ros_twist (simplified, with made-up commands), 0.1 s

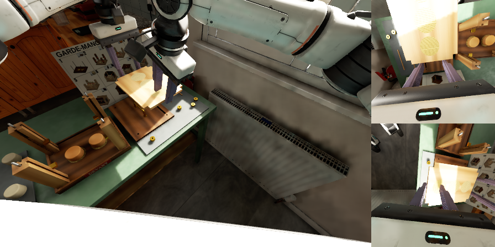R 474 111 259, 21 23 -95, 62 72 31, 44. L 609 272 239, -1 0 -100, -76 65 0, 61. Base. Head 6 53. Camera 144 7 545, 60 6 -80, 10 -99 0

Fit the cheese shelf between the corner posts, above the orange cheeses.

right_twist: {linear: {x: 0.000, y: 0.000, z: 0.000}, angular: {x: 0.00, y: 0.00, z: 0.00}}
right_gripper: {position: 0.042}
left_twist: {linear: {x: 0.000, y: 0.000, z: 0.000}, angular: {x: 0.00, y: 0.00, z: 0.00}}
left_gripper: {position: 0.061}
cmd_vel: {linear: {x: 0.001, y: 0.000}, angular: {z: 0.02}}
head: {pan: 0.00, tilt: 0.00}
